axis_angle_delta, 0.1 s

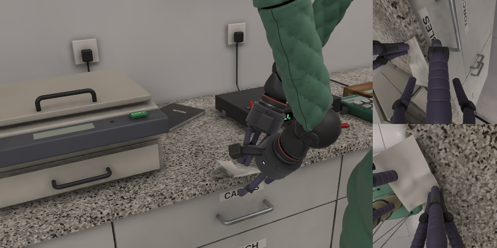R 478 142 15, 7 43 -90, 93 30 22, 2. L 398 179 18, 67 12 -73, -72 -14 -68, 80. Camera -223 590 454, 85 -36 -38, -40 -91 -4

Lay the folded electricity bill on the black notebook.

right position: -0.2 0.0 -0.3; rotation: -0.42 0.87 0.26 0.2; gripper: 0.0
left position: 2.1 0.4 -0.5; rotation: 1.00 0.03 0.04 0.2
